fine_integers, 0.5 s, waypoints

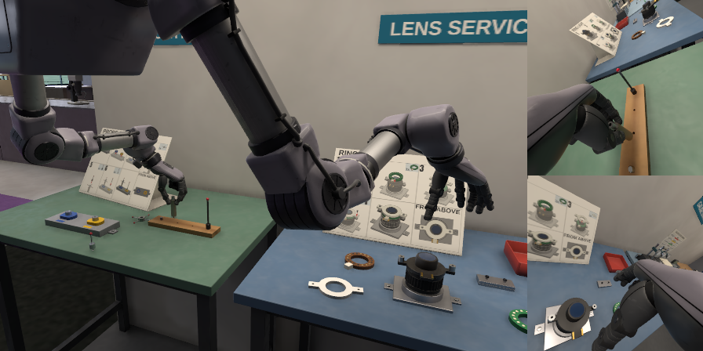R 584 -432 1121, 7 2 -100, 91 -41 5, 96, tips 15 -12 123, 26 105 124, 5 106 125, -16 106 122, -40 102 103. L 458 372 976, 0 -1 -100, -76 65 0, 10, tips 15 -34 124, 21 -59 125, 5 -59 125, -12 -43 56, -28 -40 51. Base. Camera -231 -581 1399, 74 61 -28, 64 -77 2
58409,-43189,112102,26241,16929,1092,9600,1501,-1204,12307,2592,10542,12444,500,10632,12533,-1610,10617,12175,-3972,10201,10319,45807,37191,97559,13121,-28487,63,1004,1526,-3356,12376,2147,-5870,12519,500,-5851,12477,-1176,-4268,5588,-2781,-4043,5054,0,0,0

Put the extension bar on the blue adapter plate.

58447,-42775,111997,26263,16937,1125,9600,1499,-1201,12307,2592,10539,12445,500,10631,12533,-1610,10615,12175,-3972,10200,10320,45798,37654,97691,13128,-28498,22,0,1712,-4874,11900,2050,-5002,12225,500,-5071,12101,-1165,-4271,5578,-2739,-3967,5108,401,10355,2195
